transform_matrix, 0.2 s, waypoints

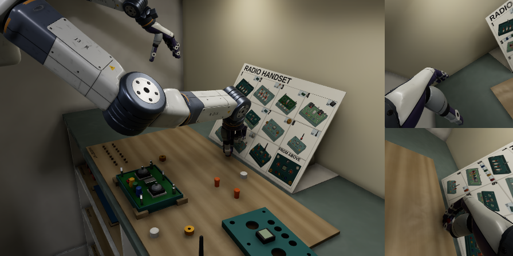R 638 -251 38, 0 0 -100, 71 71 0, 5, tips 15 37 124, 24 55 125, 6 58 125, -10 40 61, -21 40 55. L 665 167 268, 0 0 -100, -100 1 0, 96, tips 15 12 123, 21 -106 124, 4 -106 125, -13 -106 122, -28 -104 102. Base. Camera 21 -934 509, 53 75 -39, 82 -58 0
right matrix: -0.706 0.708 0.001 0.638 0.708 0.706 -0.003 -0.251 -0.003 -0.001 -1.000 0.038; gripper: 0.005; thumb: 0.015 0.037 0.124; index: 0.024 0.055 0.125; middle: 0.006 0.058 0.125; ring: -0.010 0.040 0.061; little: -0.021 0.040 0.055
left matrix: -0.009 -1.000 0.003 0.665 -1.000 0.009 0.002 0.167 -0.002 -0.003 -1.000 0.268; gripper: 0.096; thumb: 0.015 0.012 0.123; index: 0.021 -0.106 0.124; middle: 0.004 -0.106 0.125; ring: -0.013 -0.106 0.122; little: -0.028 -0.104 0.102
base: 0.000 0.000 0.000

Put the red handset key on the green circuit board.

right matrix: -0.825 0.566 -0.002 0.602 0.566 0.825 0.001 -0.250 0.002 0.000 -1.000 0.078; gripper: 0.000; thumb: 0.016 0.043 0.122; index: 0.023 0.051 0.124; middle: 0.006 0.055 0.123; ring: -0.010 0.040 0.060; little: -0.021 0.040 0.053
left matrix: 0.000 -1.000 0.000 0.665 -1.000 0.000 0.000 0.167 0.000 0.000 -1.000 0.268; ring: -0.013 -0.107 0.122
